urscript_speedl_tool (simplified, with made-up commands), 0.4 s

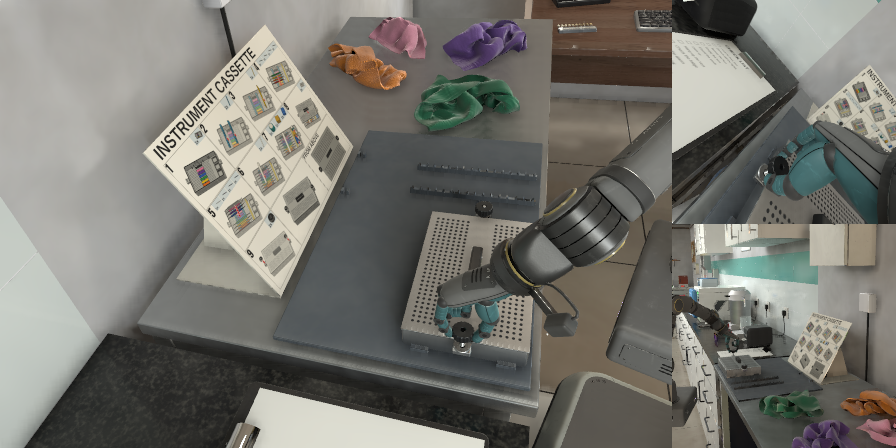R 100 566 407, 0 100 0, -96 0 29, 12, tips 14 21 104, 13 55 105, 5 38 53. Base. Camera 642, -7 67 74, 99 11 0

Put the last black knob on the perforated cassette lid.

speedl(in_tool([-0.002, 0.000, 0.009, 0.00, 0.00, 0.00]), a=5)
rq_move(255)
set_thumb([0.000, 0.000, 0.000])
set_index([0.000, 0.000, 0.000])
set_middle([0.000, 0.000, 0.000])
set_base([0.000, 0.000, 0.000])
